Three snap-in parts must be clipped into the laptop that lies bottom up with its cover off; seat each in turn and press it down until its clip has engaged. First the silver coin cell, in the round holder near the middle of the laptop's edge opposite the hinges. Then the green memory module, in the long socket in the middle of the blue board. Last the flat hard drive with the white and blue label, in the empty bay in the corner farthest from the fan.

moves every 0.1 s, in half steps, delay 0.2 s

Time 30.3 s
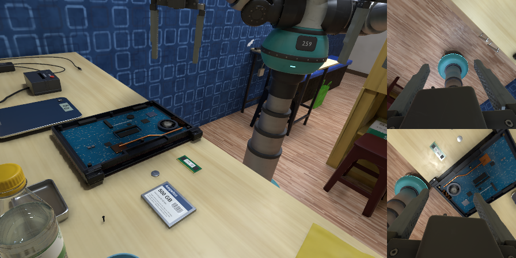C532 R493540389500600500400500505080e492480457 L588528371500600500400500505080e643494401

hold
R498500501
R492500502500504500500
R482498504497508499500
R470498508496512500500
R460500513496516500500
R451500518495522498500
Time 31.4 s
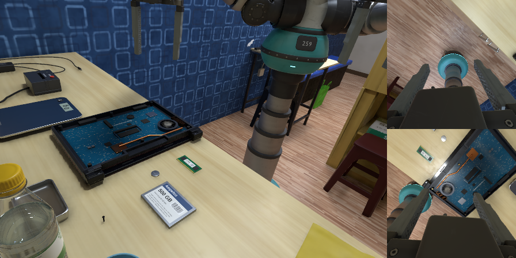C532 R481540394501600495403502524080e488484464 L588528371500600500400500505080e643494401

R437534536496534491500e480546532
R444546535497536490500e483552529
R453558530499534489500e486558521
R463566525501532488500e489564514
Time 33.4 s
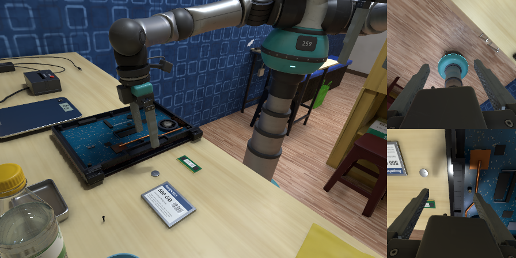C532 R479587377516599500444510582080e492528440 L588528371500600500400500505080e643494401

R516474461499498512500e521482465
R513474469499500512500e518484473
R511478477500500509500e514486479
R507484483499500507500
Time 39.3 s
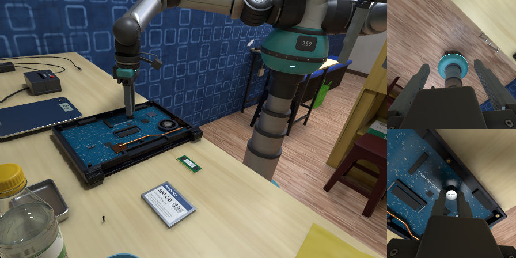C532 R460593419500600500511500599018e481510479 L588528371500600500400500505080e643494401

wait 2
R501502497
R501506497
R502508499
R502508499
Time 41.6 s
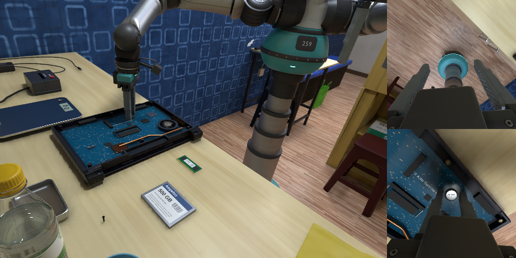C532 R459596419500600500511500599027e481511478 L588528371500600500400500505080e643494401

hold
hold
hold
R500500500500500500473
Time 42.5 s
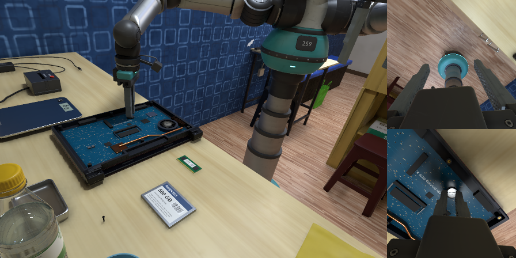C532 R460594419500600500511500599013e481511478 L588528371500600500400500505080e643494401

R500512500
R500510500
R500494500
R500480500
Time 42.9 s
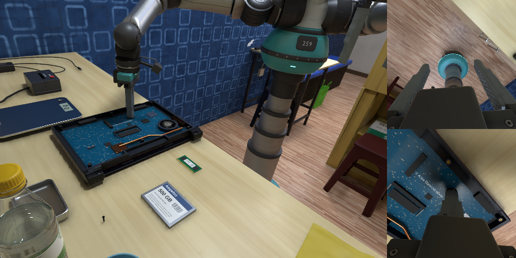C532 R460595419500600500511500599000e481511478 L588528371500600500400500505080e643494401

R500478500
hold
R500498500
hold
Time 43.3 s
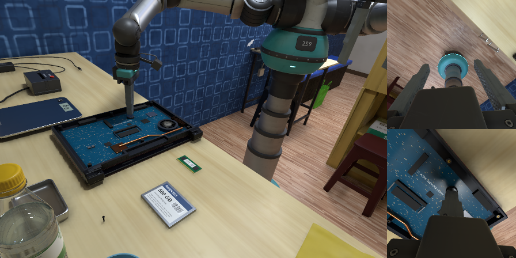C532 R460593419500600500511500599000e481510479 L588528371500600500400500505080e643494401

R502496499500500500540
R513474489500502500540
R527454473500508500540
R554462446500522500533
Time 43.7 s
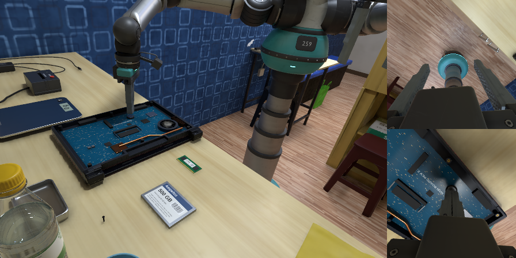C532 R460592419500600500511500599004e481510479 L588528371500600500400500505080e643494401

R580482422500536500500
R589494410500544500500
R590498408500548500500e510546421
R591498410500548500500
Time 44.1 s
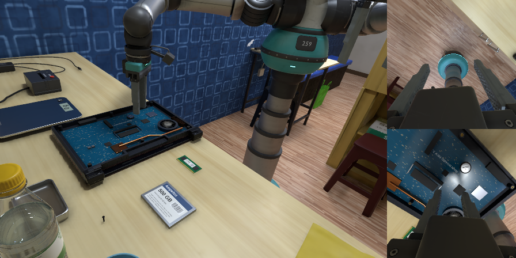C532 R471585408500600500526500596040e481513474 L588528371500600500400500505080e643494401

R591500410500548500500
R588506416500546500500
R581510421500540500500
R564526436498526501500
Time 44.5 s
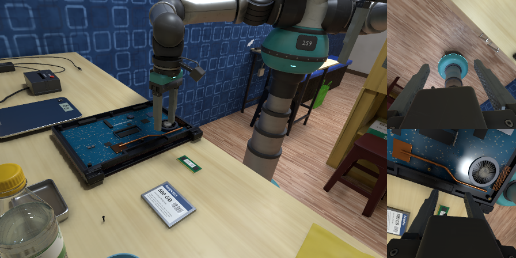C532 R491584388500600501559500581046e485524455 L588528371500600500400500505080e643494401

R543542456498512501500
R523544475e517514476
R509536491
R503520496
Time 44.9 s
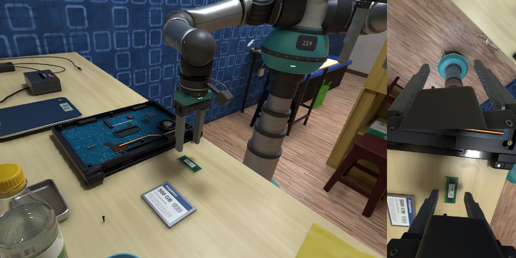C532 R506590374500600500574500567046e493531440 L588528371500600500400500505080e643494401

hold
hold
hold
R497516499
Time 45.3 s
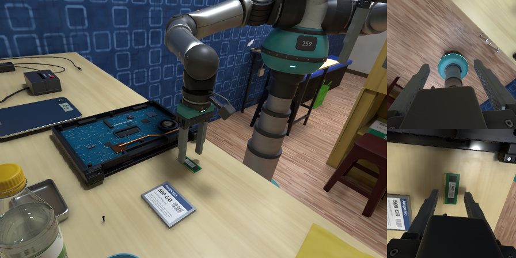C532 R507595372500600500574500567046e494532439 L588528371500600500400500505080e643494401

R496530497
R499530498
R500522500
R500512500
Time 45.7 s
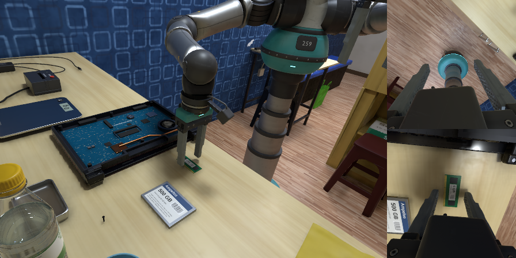C532 R507598372500600500574500567046e495533439 L588528371500600500400500505080e643494401

R500504500
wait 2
R500504500500498500460
R500504500500498500460
R500504500500500500460
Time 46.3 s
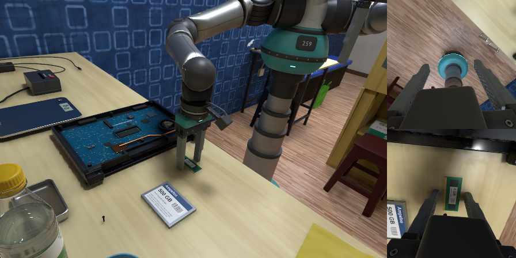C532 R507601372500600500574500567046e495534438 L588528371500600500400500505080e643494401

R501504502500500500465
R500504500
hold
hold
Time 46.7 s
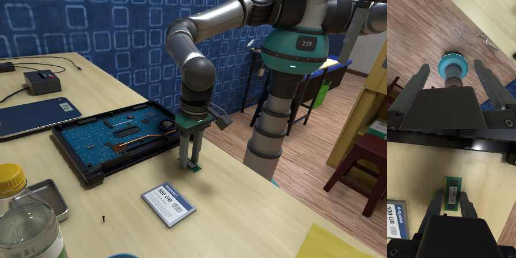C532 R507601372500600500574500567029e495534438 L588528371500600500400500505080e643494401

hold
R500478500
R498450501
R491426504
R485422510
R487450506
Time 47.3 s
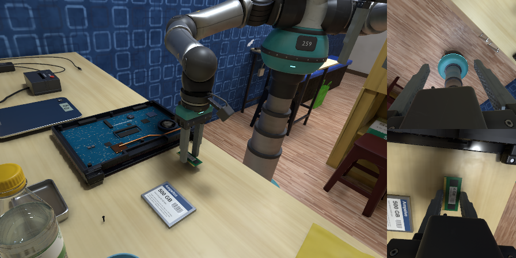C532 R506594372500600500574500567029e494532439 L588528371500600500400500505080e643494401

hold
hold
hold
R482500509500476500500
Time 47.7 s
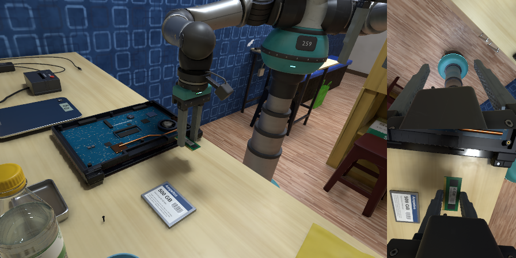C532 R504585374500600500574500567029e492529440 L588528371500600500400500505080e643494401

R466498517500452500500
R467500519500440500500
R478500513500436500500
R483500511500434500500
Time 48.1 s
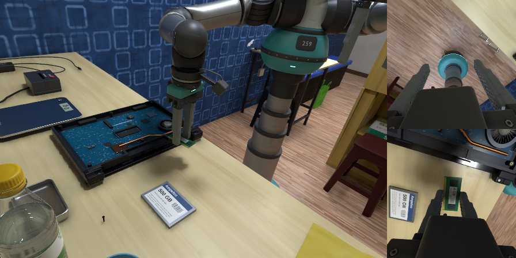C532 R501585375500600500561500580029e491528442 L588528371500600500400500505080e643494401

R484500508500432500500
R482500509500432500500e494488510
R483500511500434500500
R482500509500432500500
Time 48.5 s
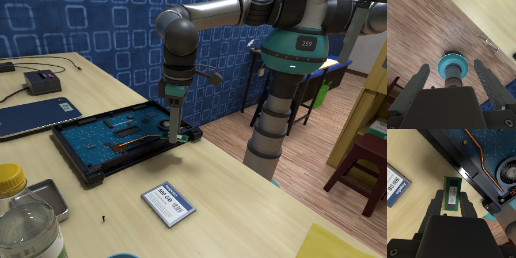C532 R496585378500600500508500600029e489527445 L588528371500600500400500505080e643494401

R483502511501432502500
R482500509500432500500
R484498508500432500500
R484498508500434500500
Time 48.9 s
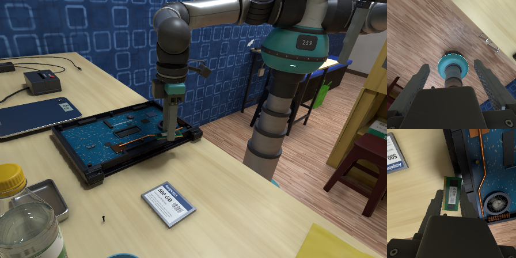C532 R492585380500600500458500591029e488525448 L588528371500600500400500505080e643494401

R483500511500432500500
R483500511500432500500
R482500509500432500500
R482500509500432500500
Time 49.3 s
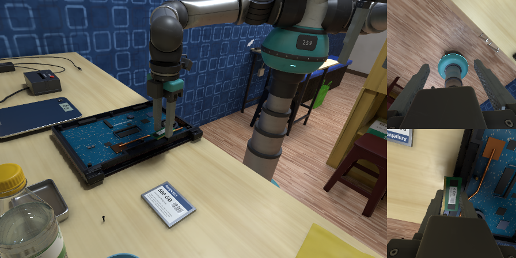C532 R488585383500600500419500558029e487524450 L588528371500600500400500505080e643494401

R482500509500432500500
R483500511501434502500
R483500511501432502500
R483500511500432500500
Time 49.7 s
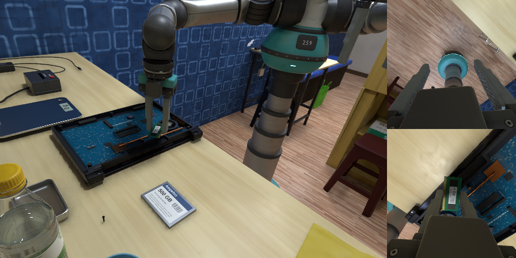C532 R484585385500600500401500510029e486524452 L588528371500600500400500505080e643494401

R484500508500434500500
R484500508500432500500
R482500509500432500500
R482500509500432500500
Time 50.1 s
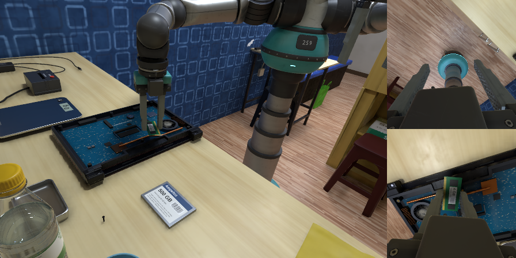C532 R480585387500600500408500460029e485523454 L588528371500600500400500505080e643494401

R482500509500432500500
R482500509500432500500
R482498509500434500500
R484498508500432500500
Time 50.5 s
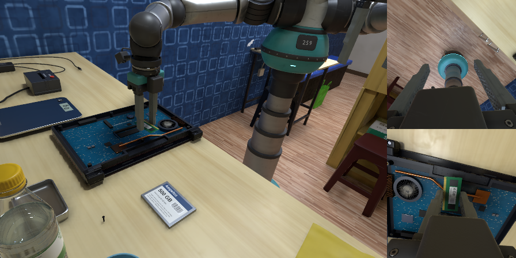C532 R476585389500600500440500420029e485522455 L588528371500600500400500505080e643494401

R485500510500432500500
R483502511500432500500
R483502511500432500500e496490509
R482502509500432500500
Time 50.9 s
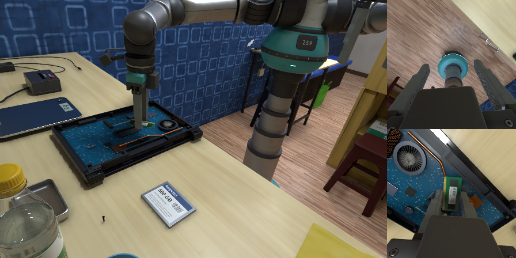C532 R473585390500600500482500402029e484522457 L588528371500600500400500505080e643494401

R482502509500434500500
R481506512500434500500
R478512513500436500500
R476524514500450500500
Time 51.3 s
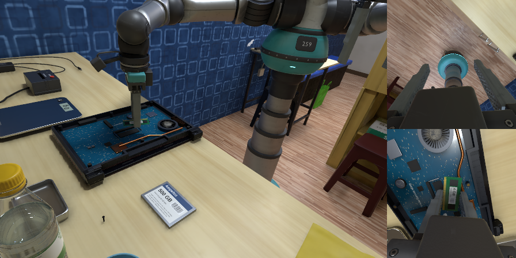C532 R469585393500600500538500408029e483521458 L588528371500600500400500505080e642494401

R476534514500466500500
R482532509498484501500
R493526504
R498514501500500500500
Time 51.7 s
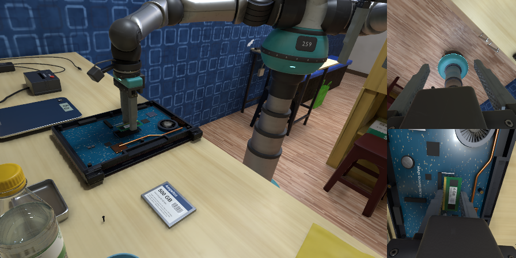C532 R464591396500600500566500425029e483521460 L588528371500600500400500505080e642494401

hold
hold
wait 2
R500502500
R500506500
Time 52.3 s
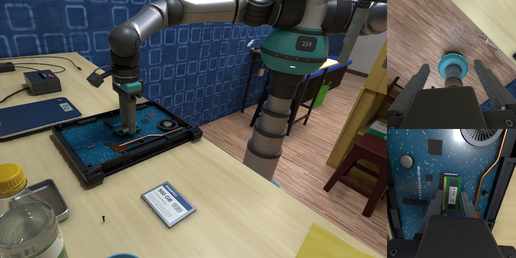C532 R463594396500600500567500425029e483522460 L588528371500600500400500505080e642494401

R500508500
R502506499
hold
R500502500
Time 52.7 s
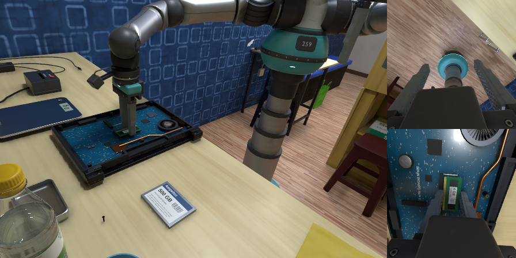C532 R463595396500600500567500425029e483522459 L588528371500600500400500505080e642494401

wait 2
R498498501
hold
R498498501
R498500501
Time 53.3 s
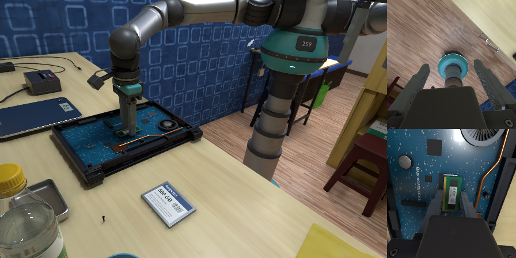C532 R463595396500600500567500425029e483523459 L588528371500600500400500505080e642494401

hold
R500502500
hold
hold
R502498499
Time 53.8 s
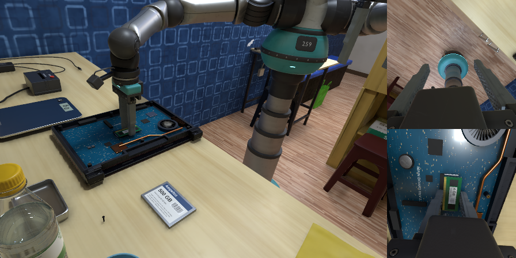C532 R463595396500600500567500425029e483522460 L588528371500600500400500505080e642494401

hold
hold
R500502500
hold
hold
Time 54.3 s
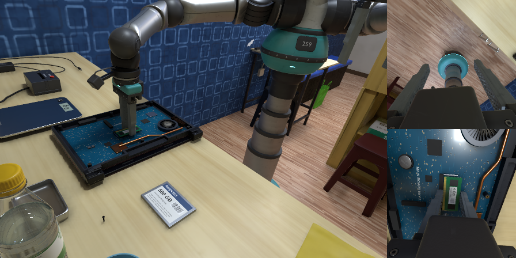C532 R463595396500600500567500425029e483522460 L588528371500600500400500505080e642494401

hold
R500500500500500500514
R500500500500500500508
hold
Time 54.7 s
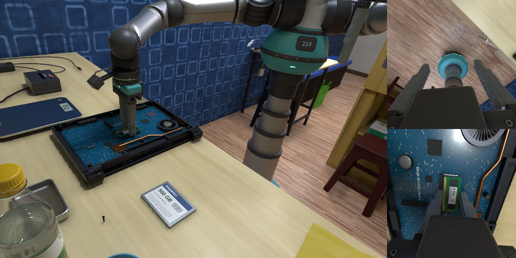C532 R463595396500600500567500425030e483523460 L588528371500600500400500505080e642494401

hold
R500496500
R500490500
R499488498
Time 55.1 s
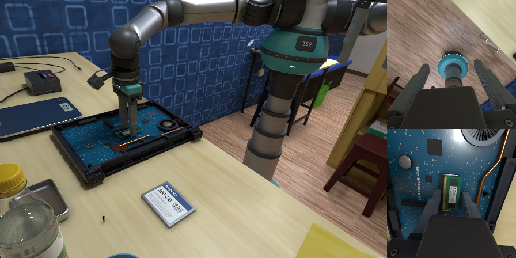C532 R463595396500600500567500425037e483523460 L588528371500600500400500505080e642494401

hold
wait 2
R501500502500500500463
hold
hold
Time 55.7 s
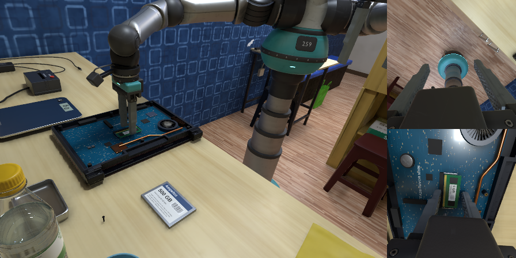C532 R463593396500600500567500425037e483522460 L588528371500600500400500505080e642494401

R502502499
hold
R500500500
hold
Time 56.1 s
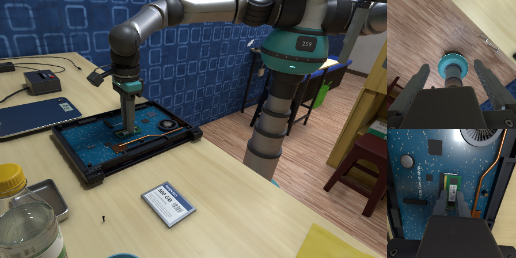C532 R463593396500600500567500425015e483522460 L588528371500600500400500505080e642494401

hold
R500502500
R500508500
R500512500
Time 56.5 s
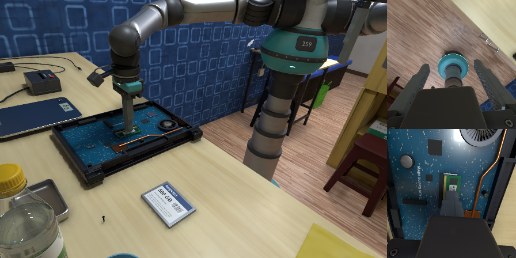C532 R463593396500600500567500425000e483522460 L588528371500600500400500505080e642494401

R500514500
R500512500
hold
R500502500
